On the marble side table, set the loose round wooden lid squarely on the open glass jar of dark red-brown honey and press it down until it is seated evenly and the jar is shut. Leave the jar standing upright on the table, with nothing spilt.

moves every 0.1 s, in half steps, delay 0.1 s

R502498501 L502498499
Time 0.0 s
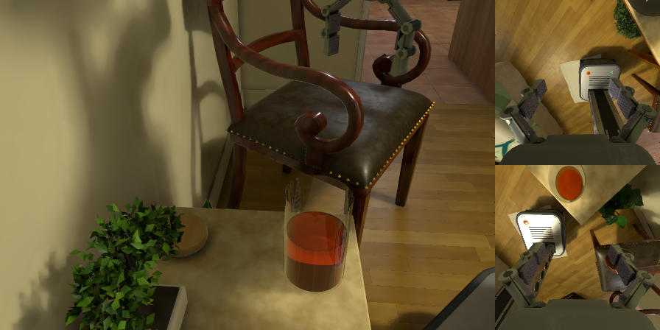C533 R541551395500600500437500577106e564461466 L600551266500600500437500577106e662511315

R490502501499502502500
R471510502497504505500
R444520502493506510500
R419530500490510515500
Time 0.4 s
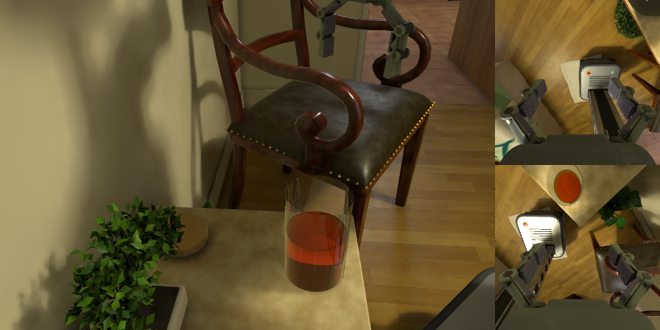C533 R536552395498600498438500579106e565464465 L600551266500600500437500577106e662511315

R398536500489512520500
R388540501488514522500
R386542502488514522500
R386542502488514524500
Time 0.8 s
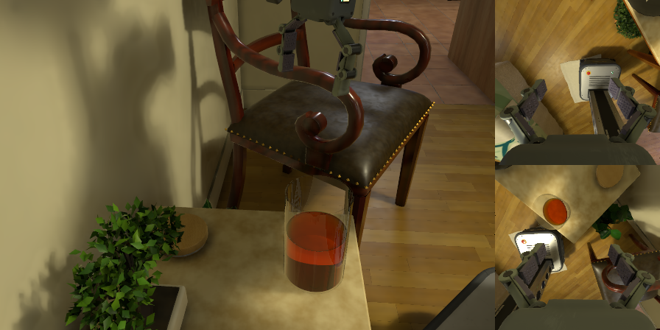C533 R518559395487599492444499583106e571476462 L600551266500600500437500577106e662511315

R384542500488514524500
R384542500486514525500
R384542500486514525500
R384542500486514525500
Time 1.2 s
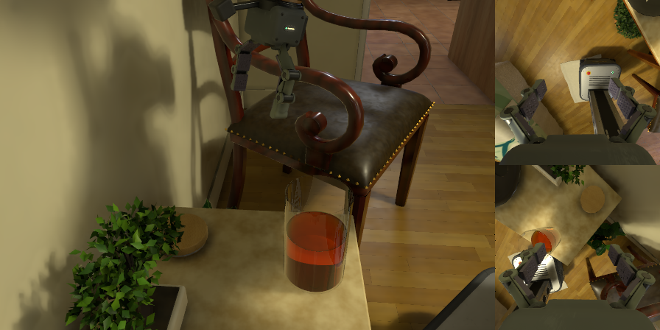C533 R497567396474596486452500587106e572488452 L600551266500600500437500577106e662511315

R386540502488514524500
R392536502490514522500
R409530501491512519500
R429522500492508517500
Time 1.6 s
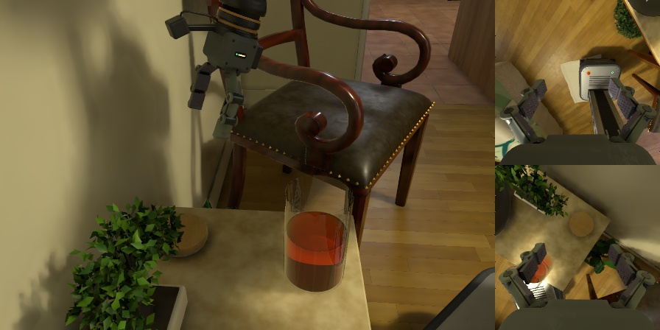C533 R478574396462591482458501591106e569495440 L600551266500600500437500577106e662511315

R456512500
R479504500498502509500
hold
hold
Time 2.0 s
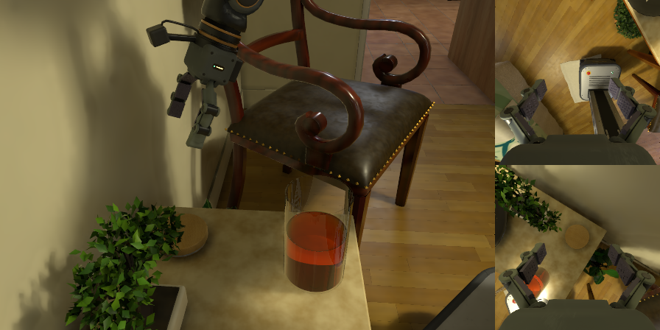C533 R473576396457588481460500592106e567496436 L600551266500600500437500577106e662511315

hold
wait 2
R502496501
R502494501
hold
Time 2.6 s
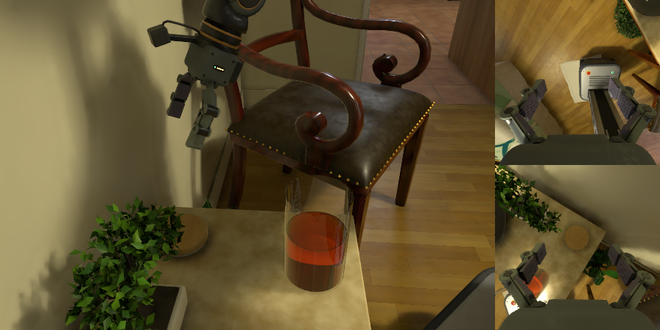C533 R472576396457588481460500592106e567496437 L600551266500600500437500577106e662511315

hold
hold
L502500499
R504504499e499508498 L502508501e500508500
R504516499e499520498 L502520501e500520500
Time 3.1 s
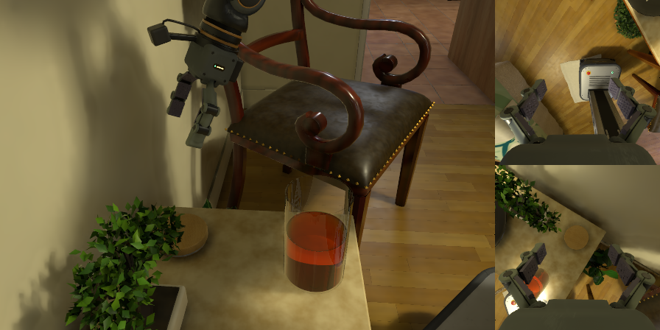C533 R472576396457588481460500592106e567496437 L600551266500600500437500577106e662512315

R504534499e499536498 L504534501e500536500
R502548501e498548494 L504548499e499546498
R500560500e499556490 L502560499e502552499
R502558499e498556492 L502560499e500552500
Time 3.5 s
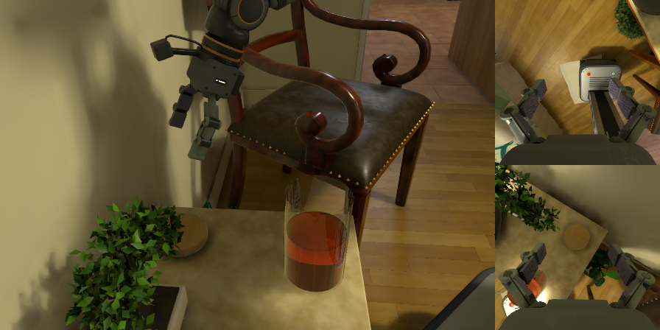C533 R473584396457588481460500592106e567504436 L600559266500600500437500577106e662518316

R502552499e499554496 L502556499e500552500
R502546501e499552498 L502550499e499552498
R502548501e499552498 L504550501e499552498
R502550501e499552498 L502550501e499552498
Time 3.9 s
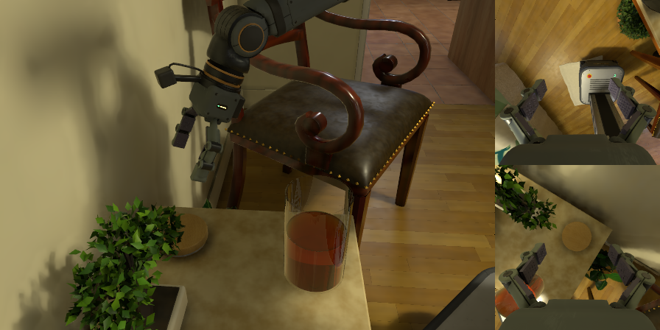C533 R473594396457588481460500592106e567513436 L600569266500600500437500577106e662527316

R502550499e499552496 L502550499e499552498
R502546499e499552498 L502550499e498552499
R502548499e499552498 L502550499e499552498
R502548499e499552498 L502550499e499552498
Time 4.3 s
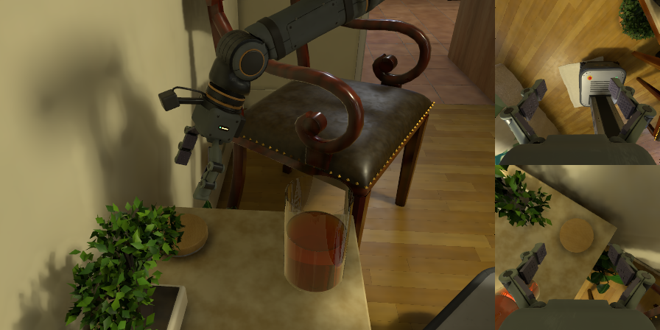C533 R473603396457588481460500592106e567522436 L600578266500600500437500577106e662536316

R502548499e499552498 L502550499e499552498
R502548499e499552498 L502550499e499552498
R502542499e499550502 L502544499e498552499
R502532501e498544507 L502532501e498548499
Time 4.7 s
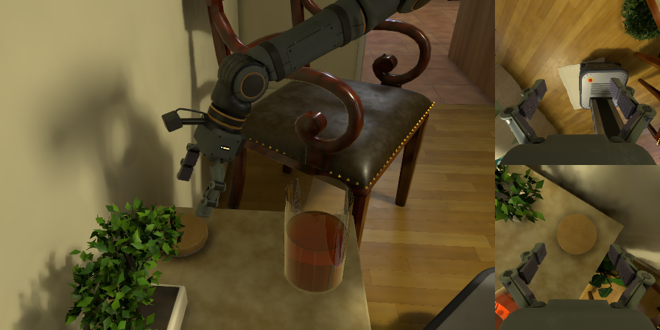C533 R473611396457588481460500592106e567531436 L600586266500600500437500577106e662545316

L502516501
hold
L502500499
hold
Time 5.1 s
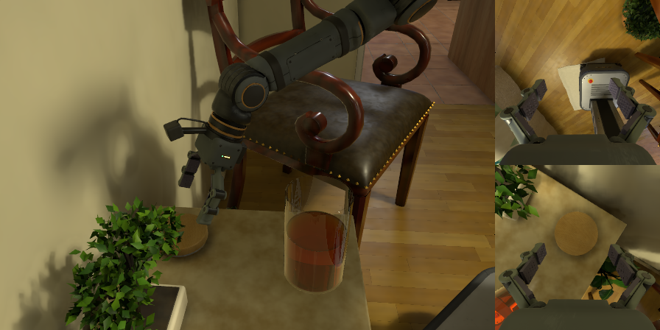C533 R473614396457588481460500592106e567534437 L600588266500600500437500577106e662549316

hold
hold
R494512495 L502500499
R485528490500502500500
R475546484
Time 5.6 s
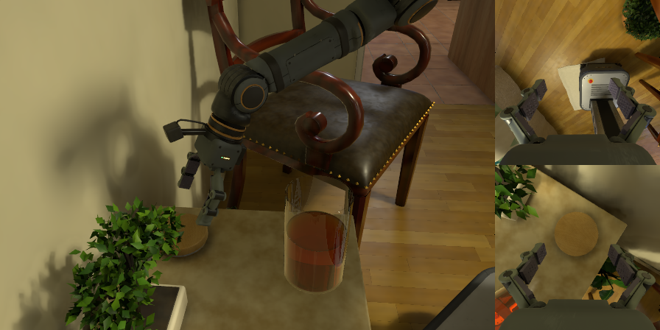C533 R472616396457588481460500592106e566535434 L600589266500600500437500577106e662549316

R470554482
R472550483
R477540486
R485528490
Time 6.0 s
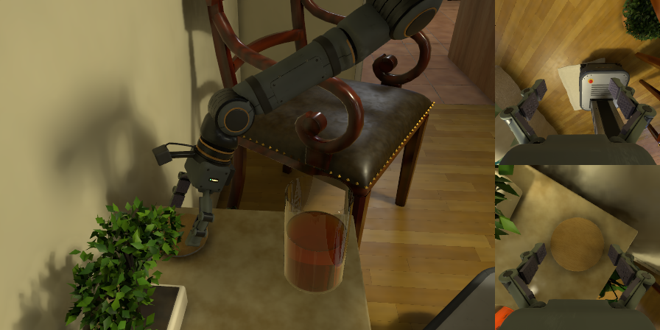C533 R466625393457588481461500592106e561536422 L600589266500600500437500577106e662549316

R490520495
R495510497
hold
hold
